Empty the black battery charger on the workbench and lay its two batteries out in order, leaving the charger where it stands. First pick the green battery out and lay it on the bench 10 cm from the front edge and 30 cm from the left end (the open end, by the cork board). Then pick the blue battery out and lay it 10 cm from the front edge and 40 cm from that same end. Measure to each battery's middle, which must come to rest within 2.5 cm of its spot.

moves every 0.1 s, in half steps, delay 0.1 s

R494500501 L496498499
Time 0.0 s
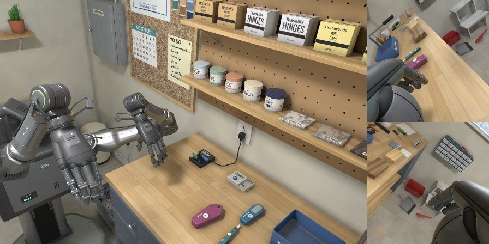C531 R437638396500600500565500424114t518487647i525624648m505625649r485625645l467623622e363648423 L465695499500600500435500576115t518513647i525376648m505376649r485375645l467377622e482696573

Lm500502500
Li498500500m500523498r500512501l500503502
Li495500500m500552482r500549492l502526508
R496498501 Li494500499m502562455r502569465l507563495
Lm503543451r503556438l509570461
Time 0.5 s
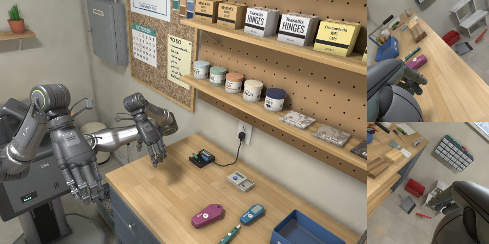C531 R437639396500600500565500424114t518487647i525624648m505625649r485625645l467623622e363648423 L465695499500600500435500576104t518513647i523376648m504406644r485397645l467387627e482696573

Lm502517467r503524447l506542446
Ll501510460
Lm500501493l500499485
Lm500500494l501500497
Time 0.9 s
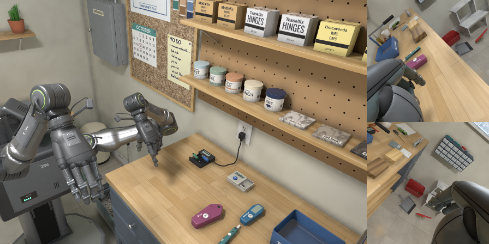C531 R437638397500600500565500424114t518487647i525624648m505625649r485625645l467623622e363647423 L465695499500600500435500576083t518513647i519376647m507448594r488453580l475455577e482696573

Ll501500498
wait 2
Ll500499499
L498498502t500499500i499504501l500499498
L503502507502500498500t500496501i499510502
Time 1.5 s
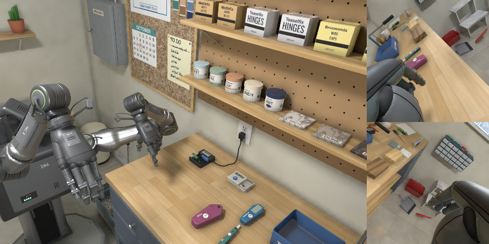C531 R437638396500600500565500424114t518487647i525624648m505625649r485625645l467623622e363647423 L465695499500600500435500576083t518513647i519376647m507448588r488453579l475454572e482696573

L514510514505500495500t500493501i500513502
L526522526507500491500t500491501i500512501
L539532538510500487500t500490500i500511500
L540532541510500485500t500490500i500510500
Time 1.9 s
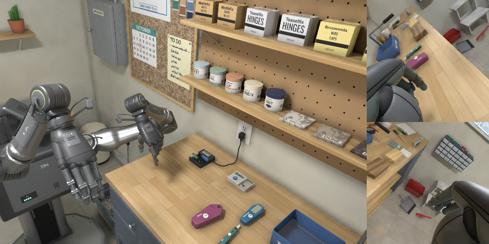C531 R437638396500600500565500424114t518487647i525624648m505625649r485625645l467623622e363647423 L468697501502600503435499576068t518505648i518390650m507448588r488453579l475454571e480696578

L533526535508500487500t500490500i500510500
L521514521505500491500t500490500i500510500
Lt500489500i500504500
Lt500490500i500503500
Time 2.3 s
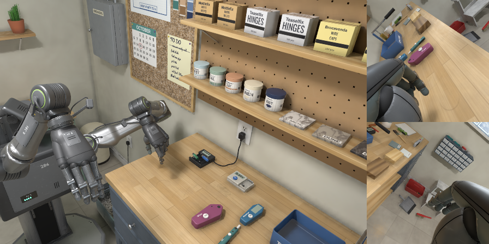C531 R437638397500600500565500424114t518487647i525624648m505625649r485625645l467623622e363647423 L474702507508599508435499576048t518492648i518404650m507448588r488453579l475454571e470689596

Lt500495500i501508499r500499499
Lt500501500i500501500
Lt500499500i500499500
Lt499498500
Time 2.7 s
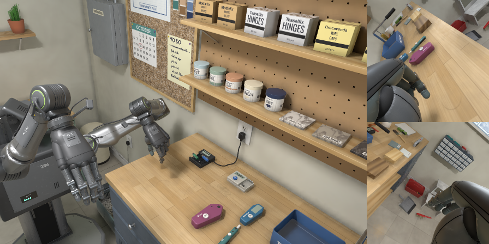C531 R437638396500600500565500424114t518487647i525624648m505625649r485625645l467623622e363647423 L475702507509599509435500576037t518484648i518410649m507448588r488452578l475454571e469687597

Lt500497500
L496498501
hold
hold
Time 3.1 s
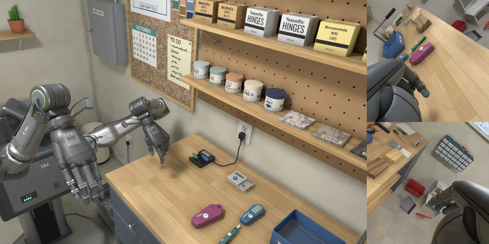C531 R437638396500600500565500424114t518487647i525624648m505625649r485625645l467623622e363647423 L475702507509599509435500576037t518482648i518407649m507448588r488452578l475454571e469687597

L496496501
hold
hold
hold
R496496501 L496494499e505500497
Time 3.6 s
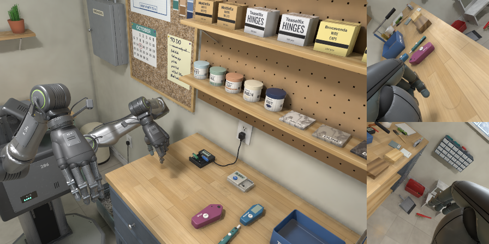C531 R437638396500600500565500424114t518487647i525624648m505625649r485625645l467623622e363647423 L475702507509599508435500576036t518482648i518407649m507448588r488452578l475454571e468686598

R496488501e502488502 L496486499e505496497
R496480501e502480502 L496478499e503486496
R494472499e499472504 L496470499e502478498
R494464499e499464504 L496462499e502468498
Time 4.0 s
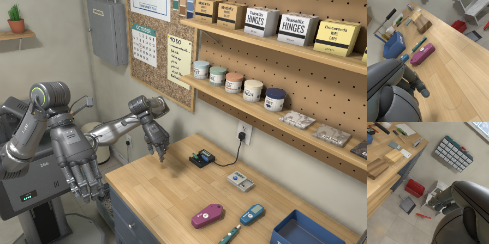C531 R437636397500600500565500424114t518487647i525624648m505625649r485625645l467623622e363646423 L475700507509599508435500576036t518482648i518407649m507448588r488452578l475454571e468685598

R494456499e499456504 L498454500e502460498
R496448501e499446506 L498446500e505456497
R496440501e496436510 L498440500e507456491
R496434501e493424517 L496432499e515458484
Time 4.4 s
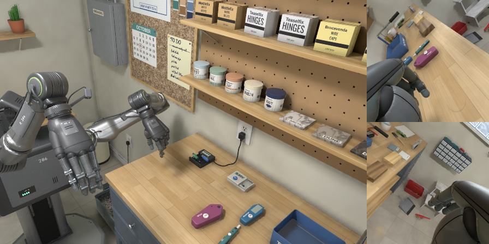C531 R437629396500600500565500424114t518487647i525624648m505625649r485625645l467623622e363639423 L475692507509599508435500576036t518482648i518407649m507448588r488452578l475454571e468678598

R494430501e488418522 L496428501e517460480
R494436501e494428515 L496434501e512458486
R494442501e499442506 L496442499e505452495
R496444501e501444504 L496444499e503450496
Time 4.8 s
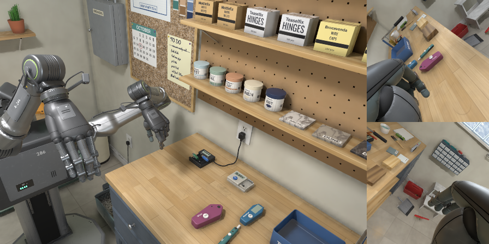C531 R437618397500600500565500424114t518487647i525624648m505625649r485625645l467623622e361626425 L475681507509599508435500576036t518482648i518407649m507448588r488452578l475454571e470670596

R496444499e501444504 L496442499e502448498
R494442501e499442504 L496440499e502448498
R494442501e499442504 L496440501e502448498
R494442501e499440506 L498440502e503450496
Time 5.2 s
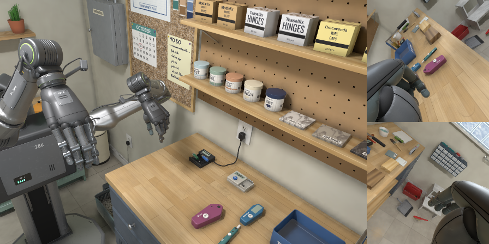C531 R437608396500600500565500424114t518487647i525624648m505625649r485625645l467623622e362617425 L475672507509599508435500576036t518482648i518407649m507448588r488452578l475454571e470661595

R494446501e501444504 L498444500e500448500
R494444501e499442506 L498442500e503450496
R494446501e502446502 L496444499e502448500
R494444501e499442506 L496440499e503450496
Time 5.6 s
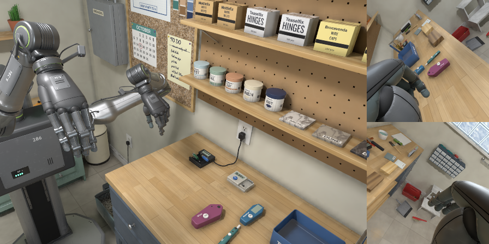C531 R437599396500600500565500424114t518487647i525624648m505625649r485625645l467623622e361607425 L475663507509599508435500576036t518482648i518407649m507448588r488452578l475454571e470652595

R494444501e501444504 L496442499e502448498
R494442501e499440506 L496440501e502448498
R494444501e501444504 L496444501e500448500
R494446501e502446502 L496444501e500448500
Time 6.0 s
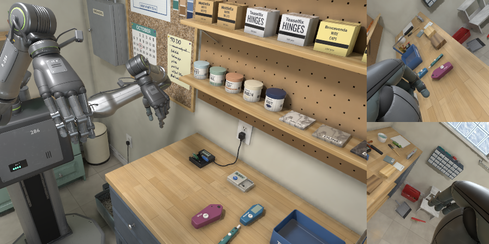C531 R437589396500600500565500424114t518487647i525624648m505625649r485625645l467623622e361598425 L475653507509599508435500576036t518482648i518407649m507448588r488452578l475454571e470642595

R494446501e499444506 L496444499e503450496
R494446499e501444504 L496444499e502450498
R494444501e499440508 L496442499e505452497
R494446501e501444504 L496442499e502450498
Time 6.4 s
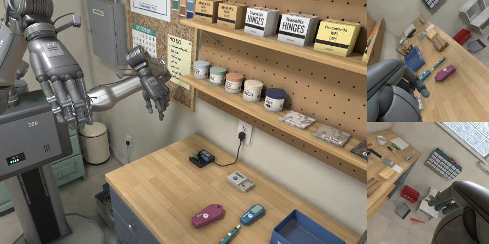C531 R437580396500600500565500424114t518487647i525624648m505625649r485625645l467623622e361589425 L475644507509599508435500576036t518482648i518407649m507448588r488452578l475454571e470633595

R494444501e499442506 L496442499e502450498
R494444501e499442506 L496442499e502450498
R494444501e499440508 L496440501e503450496
R494446501e502446502 L496444501e500450500
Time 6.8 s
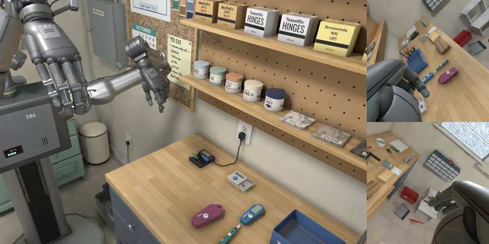C531 R437571396500600500565500424114t518487647i525624648m505625649r485625645l467623622e361579425 L475635507509599508435500576036t518482648i518407649m507448588r488452578l475454571e470624595

R494448501e502450500 L496444501e500448502
R494446501e501444504 L496444499e502450498
R494444501e499440508 L496440499e505450497
R494442501e499438508 L496440499e505450495
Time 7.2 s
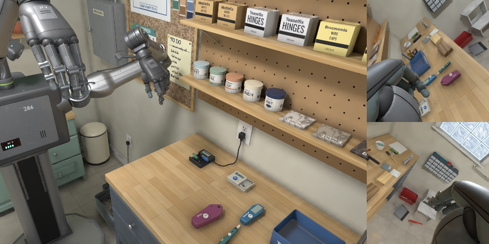C531 R437562396500600500565500424114t518487647i525624648m505625649r485625645l467623622e362571425 L475625507509599508435500576036t518482648i518407649m507448588r488452578l475454571e470614596

R492444501e502444502 L496442501e500446500
R492444501e501444504 L496442501e502448500
R494446501e501446504 L496444499e502450500
R494444501e499442506 L496442499e503450496
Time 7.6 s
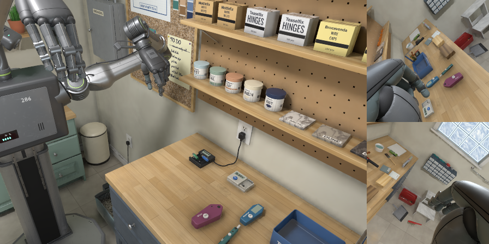C531 R437552396500600500565500424114t518487647i525624648m505625649r485625645l467623622e362561425 L475616507509599509435500576036t518482648i518407649m507448588r488452578l475454571e470605596

R494446501e501444504 L496444499e502448500
R494450501e504452499 L496446501e495444505
R494456501e510464489 L496454501e488438514
R492464501e510472489 L496462501e488446514
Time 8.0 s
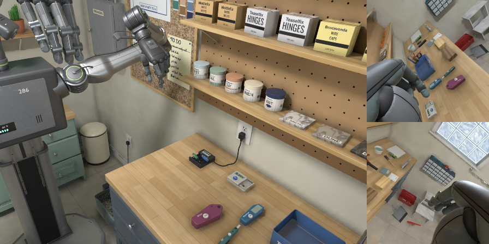C531 R437543396500600500565500424114t518487647i525624648m505625649r485625645l467623622e362552425 L475607507509599509435500576036t518482648i518407649m507448588r488452578l475454571e470595596

R492472501e507476497 L496470499e493462509
R494482501e501480504 L496478499e500480502
L496486499
hold
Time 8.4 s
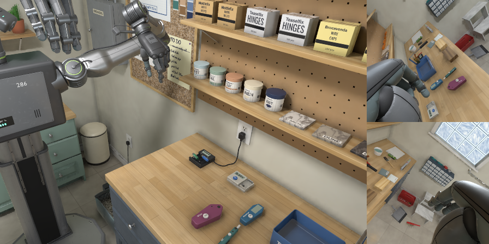C531 R437539396500600500565500424114t518487647i525624648m505625649r485625645l467623622e363548422 L475603507509599509435500576036t518482648i518407649m507448588r488452578l475454571e468587598

hold
hold
hold
L495512495
L495534491
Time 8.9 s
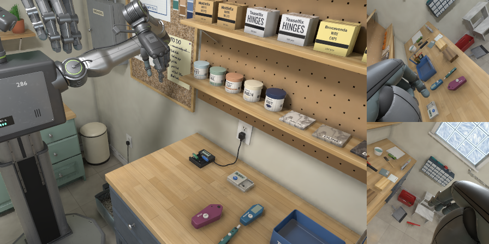C531 R437539396500600500565500424114t518487647i525624648m505625649r485625645l467623622e363548423 L475602507509599508435500576036t518482648i518407649m507448588r488452578l475454571e468587598

L498566484
R494498501 L501592478
L506614477
L510626477
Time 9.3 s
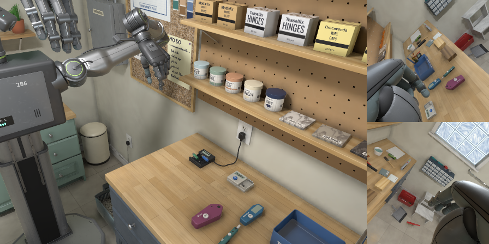C531 R437538396500600500565500424114t518487647i525624648m505625649r485625645l467623622e363548423 L475612505509599509434499576036t518482648i518407649m507448588r488452578l475454571e467587600

L515632484
L518632491
L522630499
L525628508
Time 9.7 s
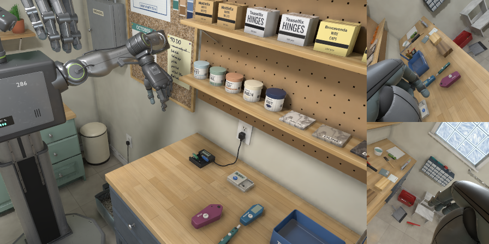C531 R437538396500600500565500424114t518487647i525624648m505625649r485625645l467623622e363548423 L478634502509599509435499576036t518482648i518407649m507448588r488452578l475454571e468595601

L530626517501502496500
L533626523503504492500
L540622530506506489500
L545620537508508485500
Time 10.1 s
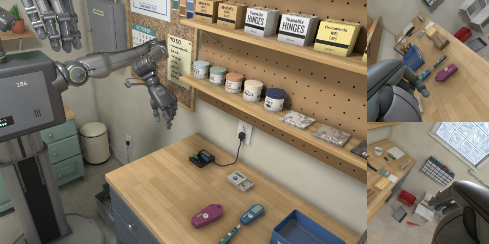C531 R437538396500600500565500424114t518487647i525624648m505625649r485625645l467623622e363548423 L484656504510599510435499576036t518482648i518407649m507448588r488452578l475454571e468607605

L549614548511508483500
L554610555511510483500
L557604563511510483500
L560600568511510483500
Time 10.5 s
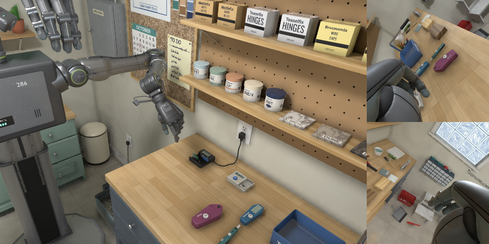C531 R437538396500600500565500424114t518487647i525624648m505625649r485625645l467623622e363548423 L493676510518597514439500579036t518482648i518407649m507448588r488452578l475454571e464621611

L564594573511510483500
L567590577511508483500
L568586581511508483500
L566584583511508483500
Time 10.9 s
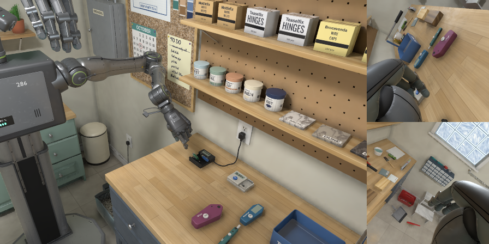C531 R437538396500600500565500424114t518487647i525624648m505625649r485625645l467623622e363548423 L505692522528594518444500583036t518482648i518407649m507448588r488452578l475454571e458627618

L564578583511510483500
L561572578508508485500
L551556565508508487500
L535542548
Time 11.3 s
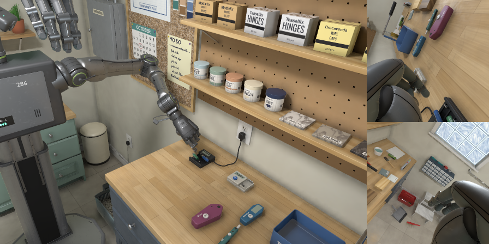C531 R437538396500600500565500424114t518487647i525624648m505625649r485625645l467623622e363548423 L517706535537590522448500586036t518482648i518407649m507448588r488452578l475454571e452633623

L520522529503504494500
hold
hold
L498498502
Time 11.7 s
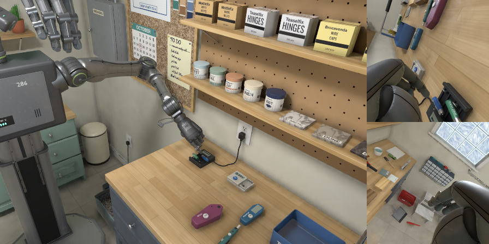C531 R437538396500600500565500424114t518487647i525624648m505625649r485625645l467623622e363548423 L522712542540589523451500587036t518482648i518407649m507448588r488452578l475454571e449637624

hold
hold
L496512501498498498500
L493528503497498495500
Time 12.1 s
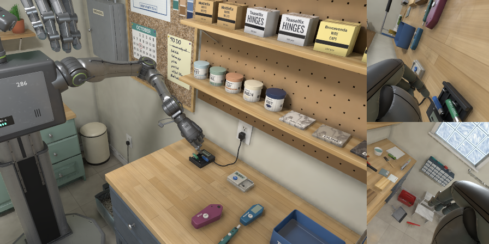C531 R437538396500600500565500424114t518487647i525624648m505625649r485625645l467623622e363548423 L522712542541588523451500587036t518482648i518407649m507448588r488452578l475454571e449637624

L491548503495498495500
L491558505495500495500
L493554503
L495540503496500497500
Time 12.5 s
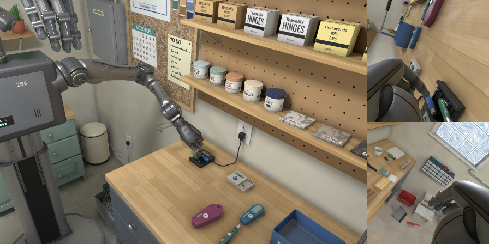C531 R437538396500600500565500424114t518487647i525624648m505625649r485625645l467623622e363548423 L522719542542588521450503587036t518482648i518407649m507448588r488452578l475454571e445647625

L496522499
hold
hold
hold
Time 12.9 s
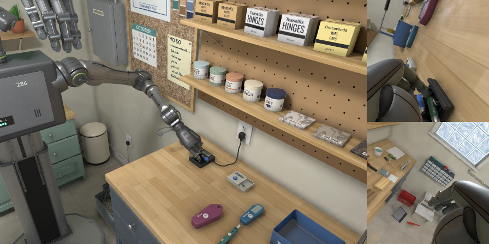C531 R437538396500600500565500424114t518487647i525624648m505625649r485625645l467623622e363548423 L522725542543588520450505587036t518482648i518407649m507448588r488452578l475454571e442655624

hold
L498498502t500497500i500503500
L498500502t500495500i500505500
Lt500495500i500505500
Lt500496500i500505500
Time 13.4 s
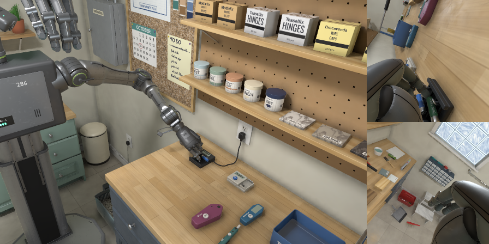C531 R437538396500600500565500424114t518487647i525624648m505625649r485625645l467623622e363548423 L522725542543588520450505586032t518479648i518410649m507448588r488452578l475454571e442655624

Lt500499500i500501500
L498496502t500494499i500506499m500500499r500500499l500500499
L498486502t501489498i501511498m500500496r500500496l501500497
L496472499t501487497i501514497
L493448493m500500496r500500496l501499497
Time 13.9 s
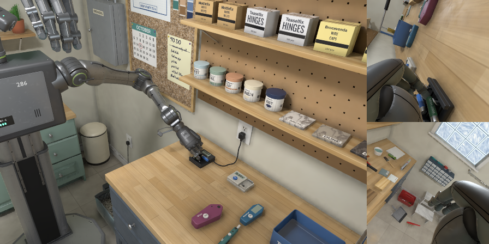C531 R437538396500600500565500424114t518487647i525624648m505625649r485625645l467623622e363548423 L522724543543588520450505586028t518476648i518412649m507448585r488452576l475454569e442655624

L488430488t500486498i501514498m500500496r500500497l501499497
L483432479m500500496r500500497l501499497
L480448473t501486498m500500496r500499497l500499497
L483470477i502514497m500500496r500499497l500500497
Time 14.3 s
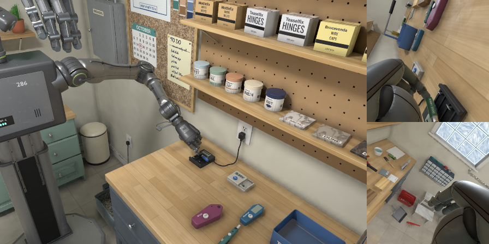C531 R437538396500600500565500424114t518487647i525624648m505625649r485625645l467623622e363548423 L520715540543588520450505586028t518476648i518413649m507448580r489452572l475452565e446644625

hold
Lm500499497r499499497l500499498
hold
hold
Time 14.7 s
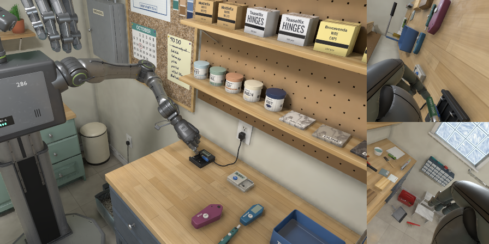C531 R437538396500600500565500424114t518487647i525624648m505625649r485625645l467623622e363548423 L519712538543588520450505586028t518476648i518413649m507448576r488451568l474452562e447642625

Lm500499499r500498499l500499499
hold
L494498497
L486498484500502500500
L477500466500504502500
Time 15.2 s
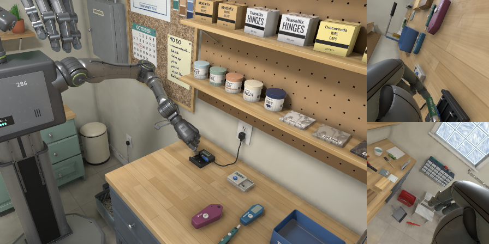C531 R437538396500600500565500424114t518487647i525624648m505625649r485625645l467623622e363548423 L519712538543588520450505586029t518476648i518413649m507446575r488449567l474450561e447642625

L461502437499506506500
L446504415499508508500
L433506395498512510500
L429506386498514512500
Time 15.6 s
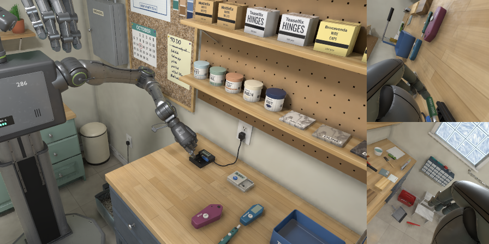C531 R437538397500600500565500424114t518487647i525624648m505625649r485625645l467623622e363547423 L514713529541589518452504588029t518476648i518413649m507446575r488449567l474450561e447653621

L428506380498514512500
L426506379498514514500
L426506379498512512500
L424506379498512512500
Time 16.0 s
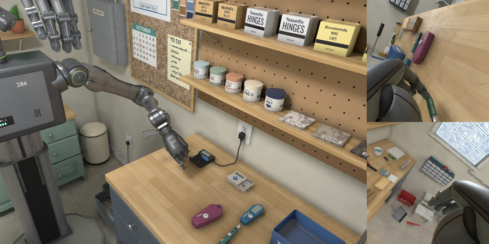C531 R437538396500600500565500424114t518487647i525624648m505625649r485625645l467623622e363547423 L502715509537592515459502591029t518476648i518413649m507446575r488449567l474450561e445676606

L424508379498512512500
L424508377498514512500
L426514377498514512500
L429522384498512512500
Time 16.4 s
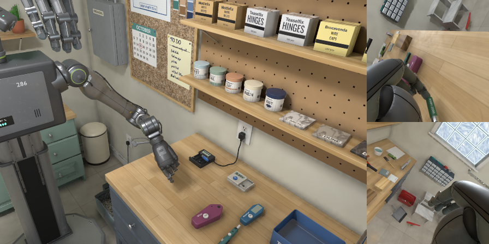C531 R437538396500600500565500424114t518487647i525624648m505625649r485625645l467623622e363547423 L489717489531594511466500594029t518476648i518413649m507446575r488449567l474450561e440697582

L442542406
L456556430
L474556462
L485544481
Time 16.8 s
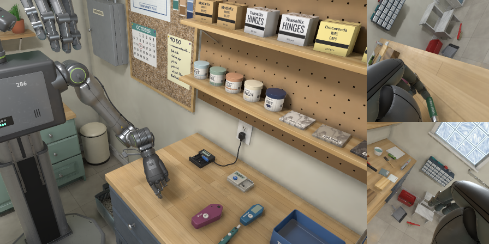C531 R437538396500600500565500424114t518487647i525624648m505625649r485625645l467623622e363547423 L479724472527596509471499596029t518476648i518413649m507446575r488449567l474450561e429711560

L493526495
hold
hold
hold
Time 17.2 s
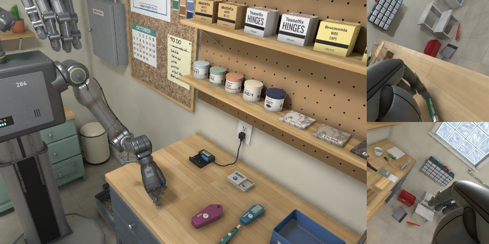C531 R437538397500600500565500424114t518487647i525624648m505625649r485625645l467623622e363547423 L477729469527596509471499596029t518476648i518413649m507446575r488449567l474450561e423714557

Lt500489498i501510498
Lt500496500i500503500
L498500502t501500500i500499500
Lt500501500
Li500499500
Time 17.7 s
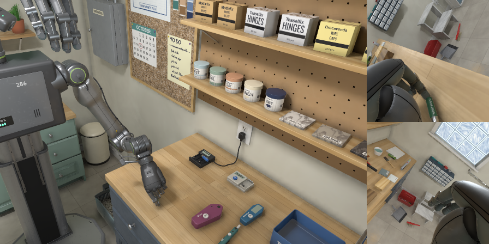C531 R437538396500600500565500424114t518487647i525624648m505625649r485625645l467623622e363547423 L477729469527596509471499596031t518477648i518412649m507446575r488449567l474450561e423714557

Lt500501500
Lt500503500i500497500
Lt501505500i501495500
Lt501505500i501495500
Lt501504500i501496500
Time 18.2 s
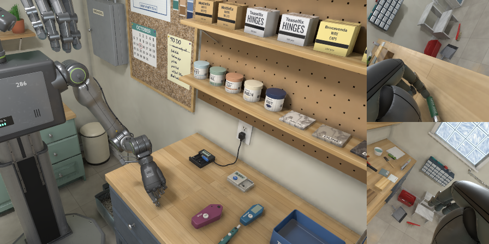C531 R437538396500600500565500424114t518487647i525624648m505625649r485625645l467623622e363547423 L477729469527596509471500596036t518481648i518409649m507446575r488449567l474450561e423714557

L498496502i500497500
L498482502i500497500
L500460502
L506430511500496498500t500499500i500501500m500501504r500502503l500501502
